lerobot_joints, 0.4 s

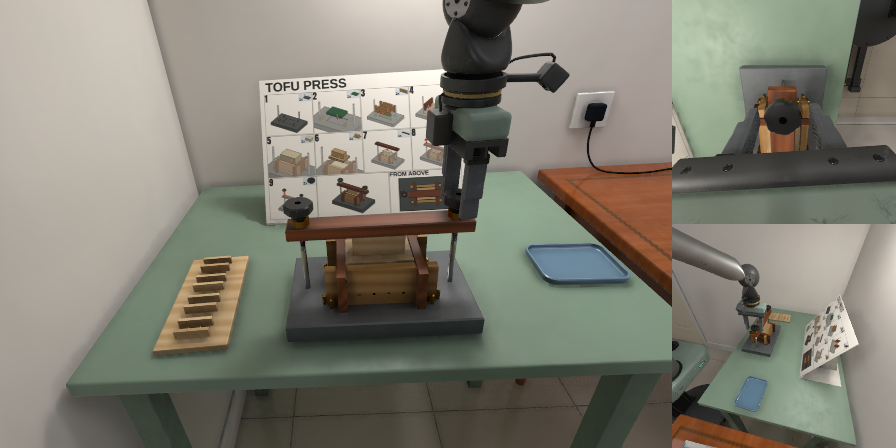R joints -27 10 4 105 -1 64 117, 422 228 929, 0 0 -100, -100 -8 0, 54. Torso joints 355. Base. Camera -19 381 1156, 87 2 -50, -1 -100 -6
{"j1.pos": -27.4, "j2.pos": 10.0, "j3.pos": 3.7, "j4.pos": 105.5, "j5.pos": -0.6, "j6.pos": 64.4, "j7.pos": 116.9, "grip.pos": 49, "t1.pos": 355.4, "forward.pos": 0.0, "left.pos": 0.0, "turn_left.pos": 0.0}

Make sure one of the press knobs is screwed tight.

{"j1.pos": -27.4, "j2.pos": 9.3, "j3.pos": 3.7, "j4.pos": 103.2, "j5.pos": -0.5, "j6.pos": 67.5, "j7.pos": 116.4, "grip.pos": 49, "t1.pos": 355.4, "forward.pos": 0.0, "left.pos": 0.0, "turn_left.pos": 0.0}
